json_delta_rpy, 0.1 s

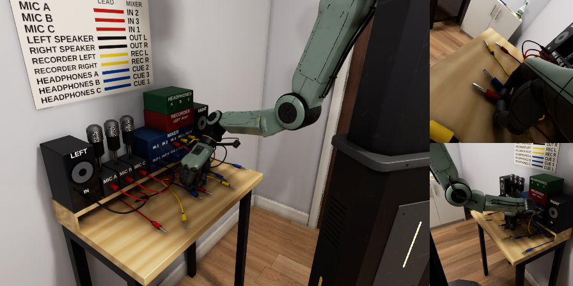R 360 301 0, -8 11 -99, -59 80 14, 0, tips 22 44 129, 25 66 131, 8 53 90, -13 48 80. Base. Camera -464 469 539, 88 -25 -39, -27 -96 2

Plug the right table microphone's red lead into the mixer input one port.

{"arm": {"thumb": {"thumb_x": 0.4, "thumb_y": 3.3, "thumb_z": -1.5}, "index": {"index_x": 0.3, "index_y": -3.2, "index_z": -1.4}, "middle": {"middle_x": 0.0, "middle_y": -0.5, "middle_z": -2.1}, "ring": {"ring_x": 0.0, "ring_y": 0.5, "ring_z": -2.6}}}
